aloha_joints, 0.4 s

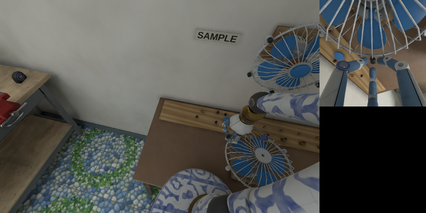R joints 67 24 60 128 -30 41 -104, 407 -83 927, 5 3 -100, -46 89 0, 22, tips 0 -21 147, 18 10 146, -14 8 145. Torso joints 529. Base. Camera 14 168 1548, 61 14 -78, 23 -97 0
[1.176, 0.427, 1.053, 2.229, -0.519, 0.709, -1.823, 0.16, 0.000, -0.021, 0.147, 0.018, 0.010, 0.146, -0.014, 0.008, 0.145, 0.529, 0.000, 0.000, 0.000]

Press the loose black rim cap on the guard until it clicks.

[1.174, 0.427, 1.053, 2.229, -0.520, 0.711, -1.822, 0.12, 0.000, -0.016, 0.147, 0.015, 0.009, 0.147, -0.013, 0.007, 0.147, 0.529, 0.000, 0.000, 0.000]
